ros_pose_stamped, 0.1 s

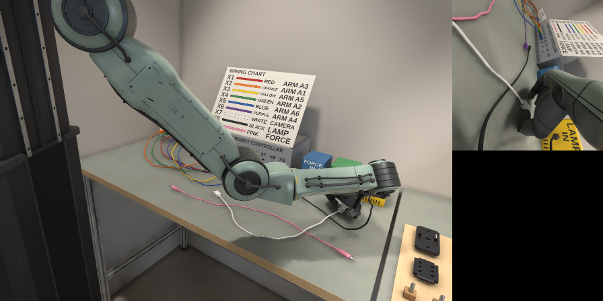R 675 309 9, 35 35 -87, -58 81 9, 16, tips 22 32 129, 23 82 131, 8 52 89, -14 48 80. Base. Camera 351 -508 493, -7 93 -36, 99 9 4
pose: {position: {x: 0.6750, y: 0.3089, z: 0.0093}, orientation: {x: -0.287, y: 0.923, z: 0.121, w: 0.228}}
gripper: {position: 0.0159}
thumb: {thumb_x: 0.0222, thumb_y: 0.0319, thumb_z: 0.1285}
index: {index_x: 0.0230, index_y: 0.0815, index_z: 0.1306}
middle: {middle_x: 0.0080, middle_y: 0.0524, middle_z: 0.0891}
ring: {ring_x: -0.0135, ring_y: 0.0483, ring_z: 0.0795}
base: {forward: 0.0000, left: 0.0000, turn_left: 0.000}

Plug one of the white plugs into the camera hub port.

pose: {position: {x: 0.6758, y: 0.3079, z: 0.0232}, orientation: {x: -0.218, y: 0.941, z: 0.133, w: 0.224}}
gripper: {position: 0.0158}
thumb: {thumb_x: 0.0220, thumb_y: 0.0325, thumb_z: 0.1286}
index: {index_x: 0.0229, index_y: 0.0814, index_z: 0.1307}
middle: {middle_x: 0.0080, middle_y: 0.0525, middle_z: 0.0892}
ring: {ring_x: -0.0136, ring_y: 0.0480, ring_z: 0.0789}
base: {forward: -0.0001, left: 0.0000, turn_left: 0.000}
